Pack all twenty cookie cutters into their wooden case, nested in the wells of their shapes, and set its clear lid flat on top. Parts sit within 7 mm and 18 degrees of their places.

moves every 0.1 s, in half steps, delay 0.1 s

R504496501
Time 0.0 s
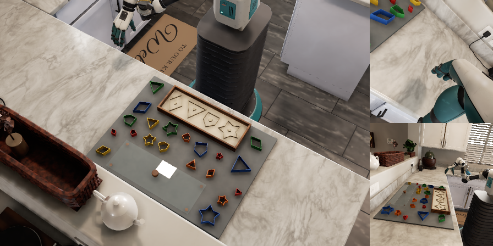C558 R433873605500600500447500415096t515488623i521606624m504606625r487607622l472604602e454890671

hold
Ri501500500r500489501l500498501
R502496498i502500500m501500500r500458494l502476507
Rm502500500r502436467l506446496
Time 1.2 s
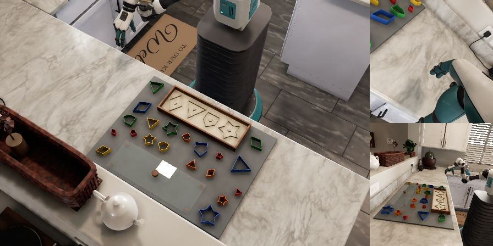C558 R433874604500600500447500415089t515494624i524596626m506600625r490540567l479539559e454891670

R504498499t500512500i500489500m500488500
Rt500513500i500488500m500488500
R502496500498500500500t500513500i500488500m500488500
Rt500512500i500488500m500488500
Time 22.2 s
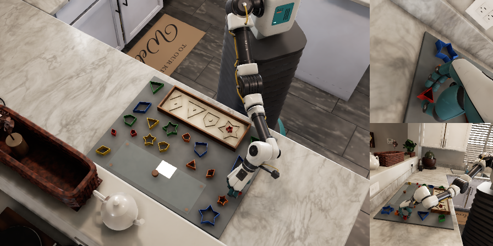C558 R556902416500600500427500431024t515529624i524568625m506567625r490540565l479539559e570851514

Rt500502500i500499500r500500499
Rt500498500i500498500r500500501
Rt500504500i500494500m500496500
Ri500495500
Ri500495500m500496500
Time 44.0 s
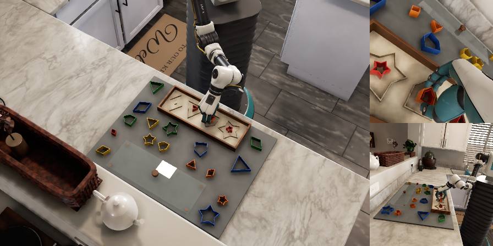C558 R531900505503600503444504417028t515524624i524566625m506567625r490542556l478542551e531875600

hold
R502498502
Rt500508498i500496499m500496499r500501500
R502496502t500503500i500499500m500499500
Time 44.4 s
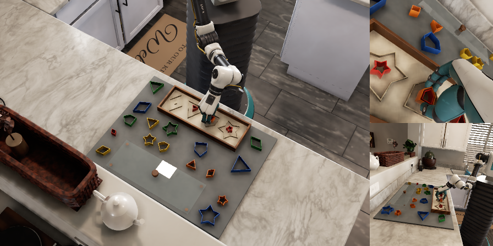C558 R531900505503600503444504417028t515524624i524566625m506567625r490542556l478542551e531875600

Rt500499500i500501500m500501500r500499500
R502494502t500497500i500504500m500503500r500499500
R502490502t500495500i500505500m500505500
R502474502t500494500i499509500m500508500r500499504l501498502
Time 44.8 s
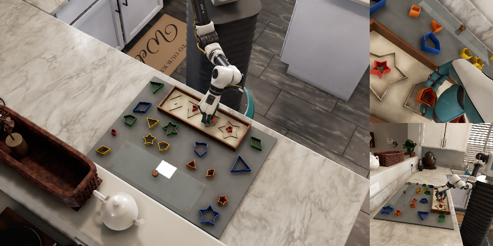C558 R531900505503600503444504417031t515522624i524568626m506568625r490542556l478542551e531875600

R500460502t500497500i500506500m500505500l500499503
R490460500497500504500m500503500r500499507l500499504
R474472500495500505500l500499503
R452484497495500505500r500500504l501497504
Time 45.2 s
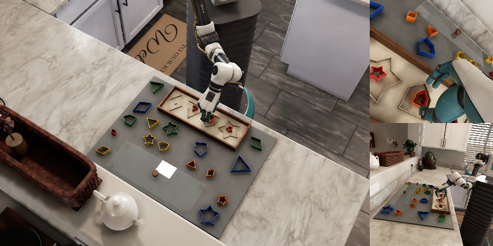C558 R530894505501600502444502417043t515518624i524576626m506575625r490540562l478541554e531874598

R430492494498498502500l501498503
R413496489r500500502l500500504
R401496487500498500500r500500502l500500502
R397496486
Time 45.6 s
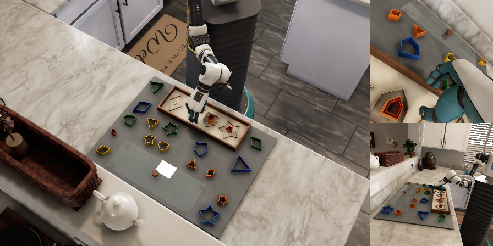C558 R514893503500600500445500416043t515518624i524576626m506575625r490540565l479539559e520875597

R399494489500498502500
R401494489500496500500
R401494489
R397494486498498500500
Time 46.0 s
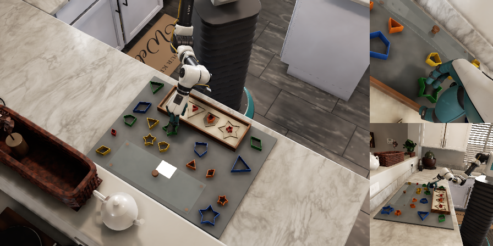C558 R493892499500600500447500415043t515518624i524576626m506575625r490540566l479538559e499873595

R397496488
R397496488498498502500
R399496489500498502500
R399494487500498500500
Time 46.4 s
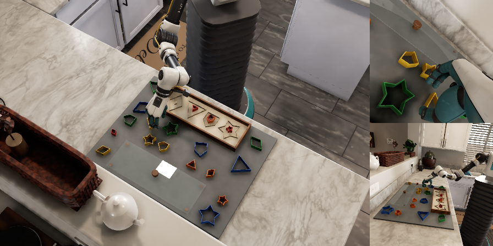C558 R471893496500600500448500415043t515518624i524576626m506575625r490540566l479538559e480867595

R397494486500498500500
R397496486
R399494487498498502500
R399494487498496502500
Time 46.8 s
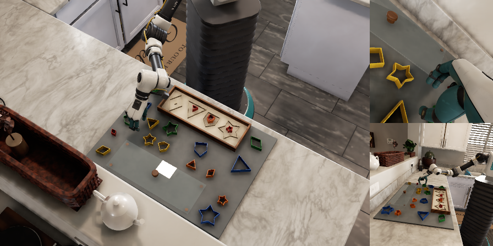C558 R449893493500600501449501414043t515518624i524576626m506575625r490540566l479538559e467858594

R401496489
R408498490
R422504492500498500500
R444518494
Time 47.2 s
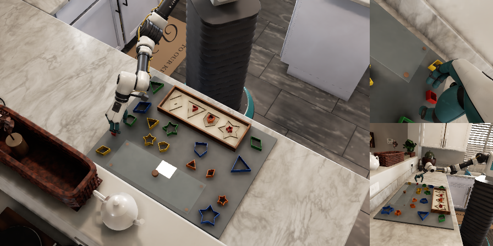C558 R429893490500600500451500413043t515518624i524576626m506575625r490540566l479538559e463850590

R462528496
R486522500
hold
hold
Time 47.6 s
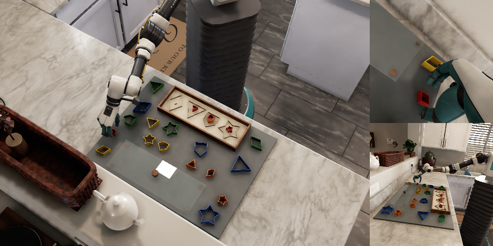C558 R422898489500600501452501412043t515518624i524576626m506575625r490540566l479538559e465847585

hold
hold
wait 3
R503498505t500505500i500494500m500495500
R503502505
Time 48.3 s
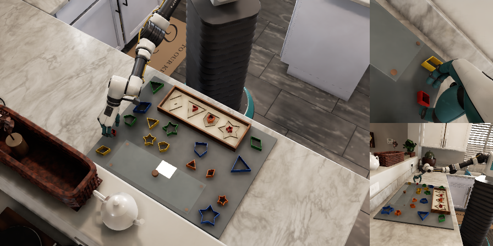C558 R422898489500600500452500413043t515518624i524576626m506575625r490540566l479538559e465847585

R503504505t500505500i500494500m500495500
R503504505t500504500i500494500m500495500
R503508505t500504500i500494500m500495500
R503512505t500504500i500494500m500495500
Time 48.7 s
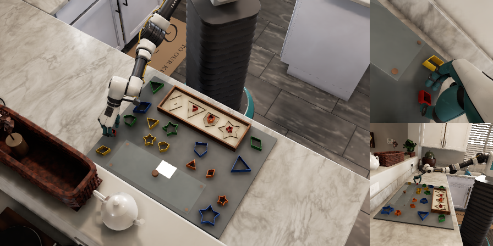C558 R422899489500600500452500412031t515523624i524569626m506569625r490540566l479538559e466848585

R503510505t500504500i500494500m500495500
R503506505t500504500i500494500m500495500
R501502504t500505500i500494500m500495500
Rt500505500i500494500m500495500
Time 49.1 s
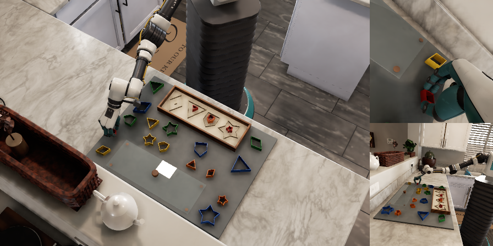C558 R422902489500600500452500413020t515528624i524561626m506563625r490540566l479538559e467848585

Rt500502499i499498499m500500499
Rt501506498i499497498m500498499r500500499l500501499
Rt501511497i498495498m500497498r500500497l501501498
R503482505t500502500i500498500m500499500r499500500l500500501
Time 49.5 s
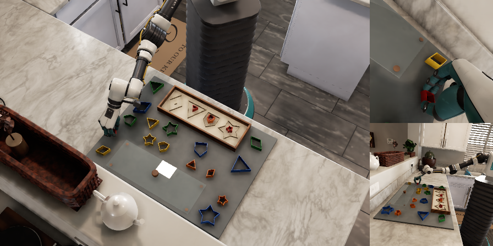C558 R422902489500600500452500413017t515528624i524559626m506561625r490540566l479539559e467848584

R503458505t501506499i499495499m500498499l500500501
R507444505498494500500t501510498i499493498m499496499r500500498l500500498
R519444507498488500500t501513497m499495498
R536458514500476500500i499493498l501501497
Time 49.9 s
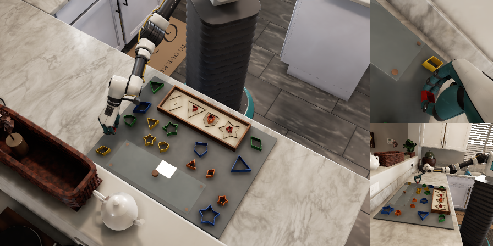C558 R423896489500600500453500412017t515528625i524559626m506561625r490540565l478539559e464847586

R554476518500462500500t501511497r500500497l501501498
R571492527500448500500t501509498i499494498m500496499l501501498
R582496535500438500500t501508498i499495498m500497499r500500497l500500498
R589496542500432500500t501507498r500501497l500500498
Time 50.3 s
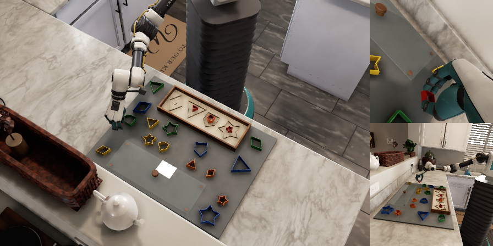C558 R433892492499600500476499403016t514529625i524558626m506561625r490540561l479540555e456847595

R588496546500432498500i499496499m500498499l500501498
R588498548500432498500t501507499r499501499l500501500
R586496549500430498500t502509499i499495499m500497499
R585496551500430498500t502509498i499494498r500501500l500500499
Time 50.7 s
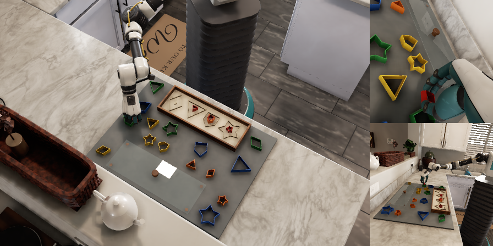C558 R448892500499600500518500402017t514529624i524559626m506561625r490541558l479541553e445841605

R583496555502430498500t501508498i499495498r500501499l500500499
R582496557502432498500t501506498m500498499r500501500
R582496557500432498500t501505499i499496499r500500501l501499501
R582496559500432498500r500499502l501499502
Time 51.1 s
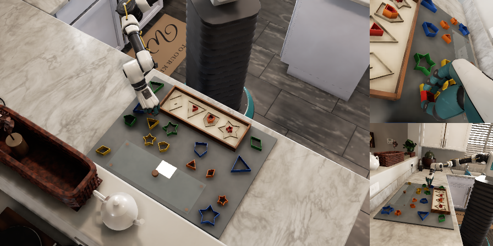C558 R465892511499600500562501422016t515528625i524558626m506561625r490542558l478541552e441833608

R580496561500432500500t501508498
R574498558500436500500
R569498553500442498500t501507498
R554500543500454498500
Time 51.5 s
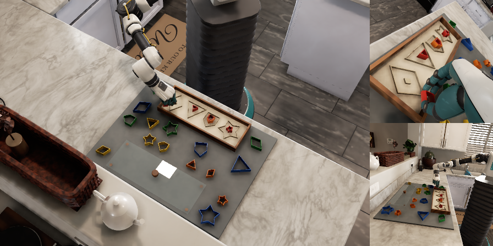C558 R483892524499600499594501465016t515529625i524559626m506561625r490541560l479540554e441835607

R540504530500466500500i499495498
R524506518502480500500t501508498i499494498m500497499r500501499l500501499
R513504508t501510498m500496499r500501498
Rt501512498i499494498l500501498
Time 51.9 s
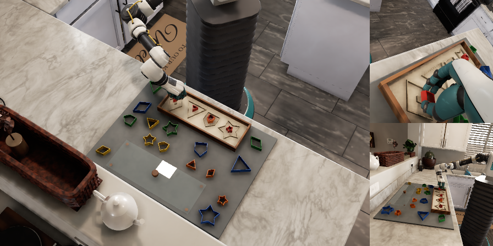C558 R492893531500600499600500490017t514528624i524558626m506561625r490541560l479540554e445842607

R502496500500500500500m500496498r500501497
Rt502511498l500501498
R502498500t501507498i499495498m500497499
R502506500499502504500t501506498i499496498m499498499r500499501l500500501
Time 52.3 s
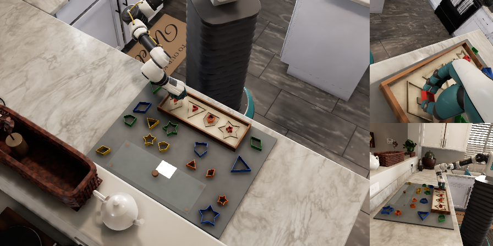C558 R492893531500600500600500491016t514529625i524558626m507561625r490543557l478541552e446843607

R502514500501506508500t501505499i499496499m499499500r500499502l501499502
R504518503i499497499r500499503l501498503
R504516501499502504500t502509498i499495499m500497499
R502514500
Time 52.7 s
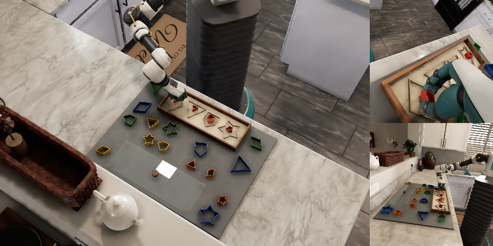C558 R492896531496600500599504488017t514528625i524558626m506561625r490542559l479541553e448846607

R500510500t501508498r500500499l500501499
R502510502t501507498i499495498m500498499l500501499
R502508502t501506498i499496498
R502504500t501506499i499496499r500500501l500500501
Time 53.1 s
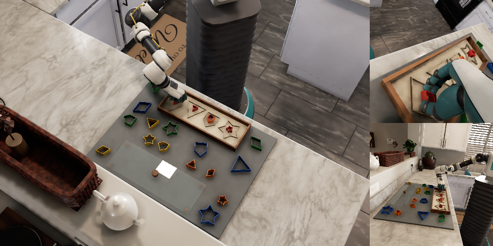C558 R492899531496600500599504488016t515528625i524558626m506561625r490542559l479541553e449848608

R502500500t501508498i499495499
Rt501512497i499493498m500496498r499500500
Rr500501498l500500498
Rl500501498
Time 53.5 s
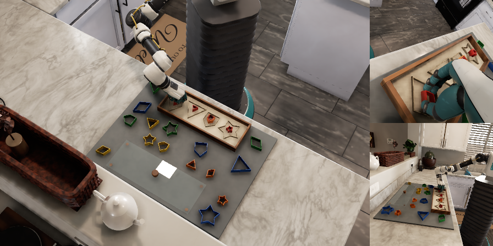C558 R492900531496600500599504488017t515528624i524558626m506561625r490542560l478541554e450849608

Rt502511498i499494498r500501497
Rt502510498m500497499l500501499
R500498498
Ri499495498
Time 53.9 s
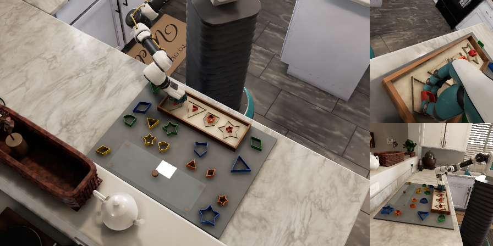C558 R492900531496600500599504488016t514528625i524558626m507561625r490543557l478542552e450849608

Rt501508498
Rt501507498i499496498m499498499r500500501l501499501
Ri499496499r500499502
Rl501499502
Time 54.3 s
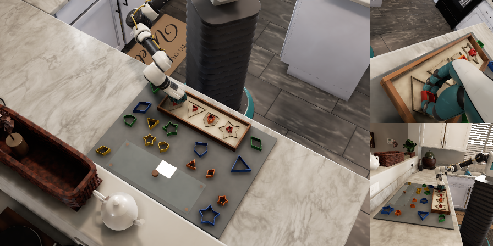C558 R492900531496600500599504488016t514528625i524558625m507561625r490543556l478542552e450849607

Rt501504500i499498500m500499500r500500501l500500501
R502496502t500500501i500499500m501500500r500501499l500501499
R502494502t500498500i500502500m501502500
Rt500496500i500504500m500504500
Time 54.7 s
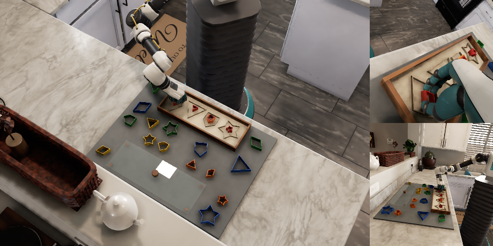C558 R492900531496600500599504488018t514527625i524559626m506561625r490542558l478541553e450849607

R502486500t500490499i501515499m500510500r500499501l500499501
R502468500t501490499i500516499m500512500r500500503l500498503
R502454500500500498500t501494499i500512499r500498506l500499503
R502452502499500492500t501499500r500499504l501498503
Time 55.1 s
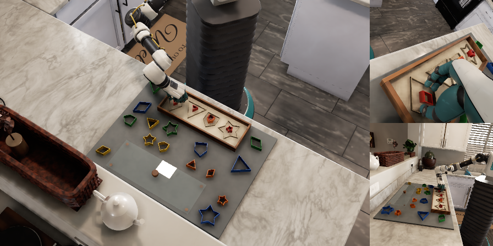C558 R492897531495600500599504488036t514519624i525571625m507570625r490542558l478541553e448847607

R502462502499500492500r500500503l501498503
Rr500500502l501499503
R502494500
Rr500500502l500500502
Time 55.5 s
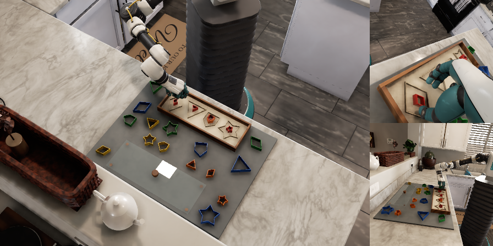C558 R492890531499600500599500488042t515518624i524576625m507575625r490541563l479538557e444839607

Rr500500502
Rr500499501 B501500500
Rr500499501 B506496500
Rl500501501 B517489500
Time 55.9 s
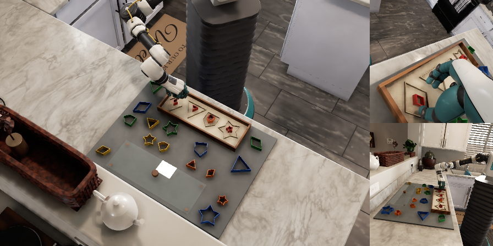C558 R492890531500600500599500488042t515518624i524576625m507575625r490541566l479538559e444839606

B528482500
B536478500
B540476500
B538477500
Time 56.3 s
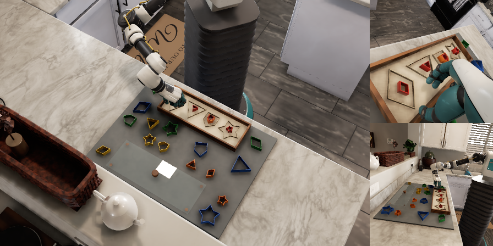C558 R489890519500600499599500488042t515518624i524576625m507575625r490540566l478539560e442840594

B533480500
B523486500
B511493500
hold
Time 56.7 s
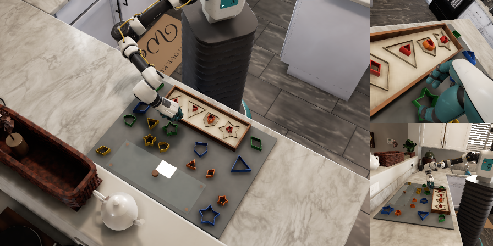C558 R485891501500600500599500488042t515518624i524576625m507575625r490540566l478539560e437839579

hold
hold
hold
hold
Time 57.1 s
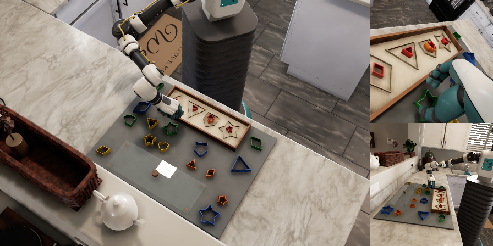C558 R486890503499600499599501488042t515518624i524576625m507575625r490540566l478539560e437839578

hold
hold
hold
hold
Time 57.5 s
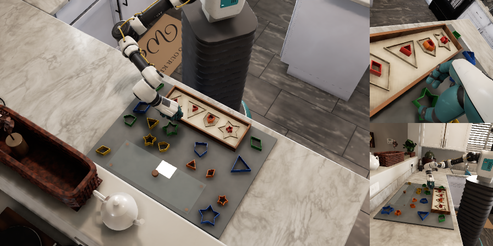C558 R485891502500600500599500488042t515518624i524576625m507575625r490540566l478539560e438839578

hold
R508498489500506500500
R512500472500512500500
R524500451500522500500
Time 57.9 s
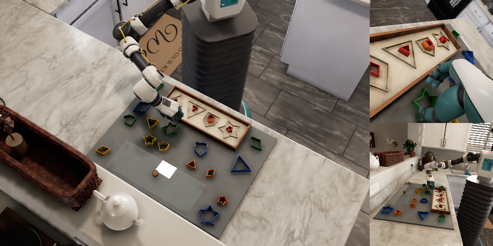C558 R486890502500600500599500487042t515518624i524576625m507575625r490540566l478539560e438840578

R532500432500532500500
R541502413500540500500
R545502404500544500500
R547502400500546502500
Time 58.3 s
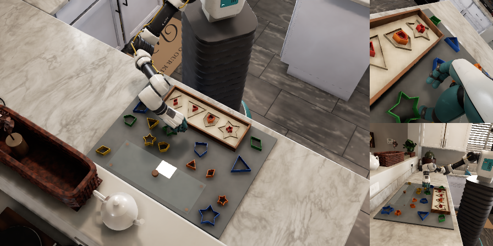C558 R493891486501600500593500463042t515518624i524576625m507575625r490540566l478539560e453855571

R548502396498548502500
R548502396498548502500
R543500401498546502500
R540502411498542502500
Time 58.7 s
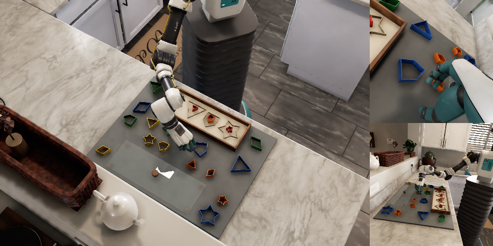C558 R502892464501600501575500434042t515518624i524576625m507575625r490540566l478539560e477861557

R536506422498538502500
R527518443498530502500
R518528462498520502500
R507522483
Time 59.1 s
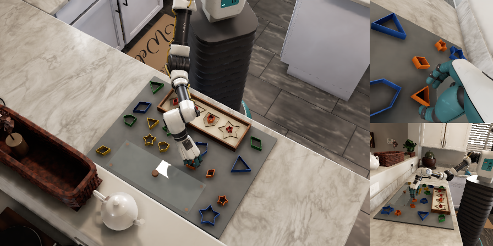C558 R509896450501600501558501418042t515518624i524576625m507575625r490540566l478539560e495857547

hold
hold
hold
hold
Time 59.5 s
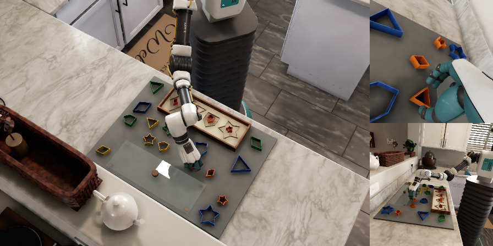C558 R509898448500600501556500417042t515518624i524576625m507575625r490540566l478539560e497856546

hold
R502510502t500504500i500496500m500497500
R502522502498502502500t500505499i499499500m499498500l501500499
R502522502t500503500i500497500m500497500l501500500
R502512502t500503499i500499500m500499500l500500499
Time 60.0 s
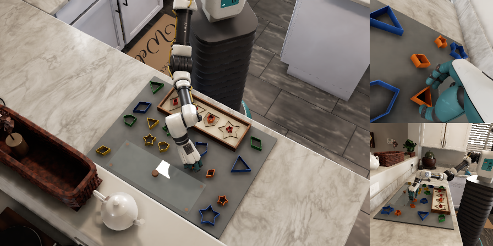C558 R509901448500600500555500417037t515521624i524573625m507573625r490540566l479539560e498856546

Rt499500500i500498500l500499500
Rt500503500m500499500
R501496504t500498500i500501500m500501500
Rt500503500i500499500m500498500r500500499
Rt500498500m500500501r499500500l500501500
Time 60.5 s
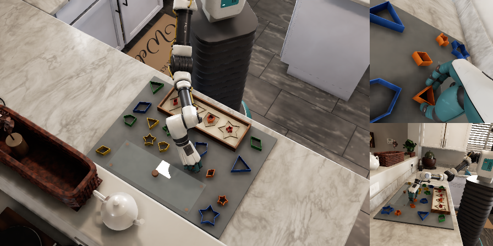C558 R509903448499600499555500417034t515523624i524572625m507572625r490540566l479538560e498857546

Ri500499500
Rm500501500
R501494504
Rr501500500
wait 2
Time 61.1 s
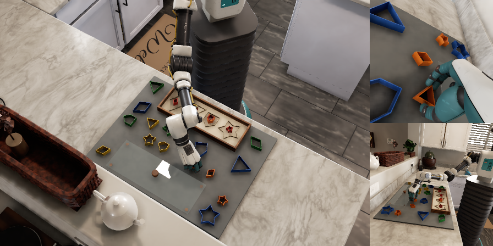C558 R509902448499600499555500417035t515522624i524571625m507572625r490540566l479539560e498857547

Rt500504500i500496500m500495500
R502498502
Rm500495500
R501496504t500499500i500500501m499500500
Rt500503499i499500500m500499499
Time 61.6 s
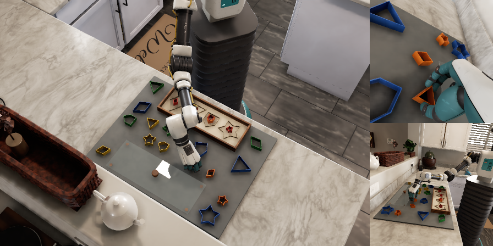C558 R509903448499600499555500416029t515524624i524568625m507568625r490540566l479539560e498857547

R501492504t501508498i499497499m500497498r500500497l500500498
R502470502t501512498i499495499m500494499l501500497
R501450504500498500500i500495499m500494499
R502442514500494500500t500509499r500500497l501501497
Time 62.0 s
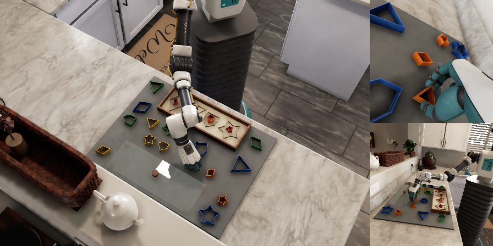C558 R509901448499600500555500417026t516527623i523568625m506567625r491540564l479539558e498857547

R504452529500490500500t500509498i499493498m500494498
R503470549500484500500r500500497l500500498
R504486567500476500500t500510498m500494498r499500497l500500498
R505496586502468500500
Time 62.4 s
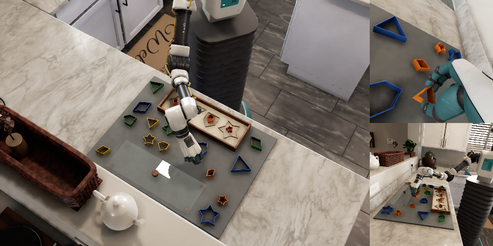C558 R510892453499600499561500421025t515527624i524567625m506566625r491540561l479540555e493859549

R507498598502464500500i499494499r500501497l500501498
R509498602502464498500
R509498600502464498500
R507498600502462500500i499495499r499501499l500501498
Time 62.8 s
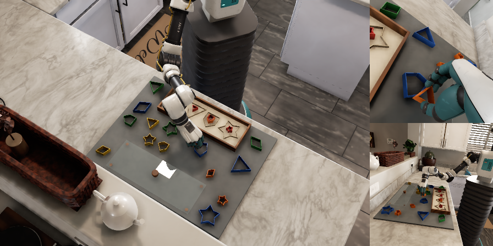C558 R511892472499600499578500437024t515527624i524567625m506565625r490541558l479541553e482866561

R507498602502462500500
R507498602502462498500t501510498m500496499r499501499
R509498602502462498500t501509498r500501499
R509498600502462498500r500502499
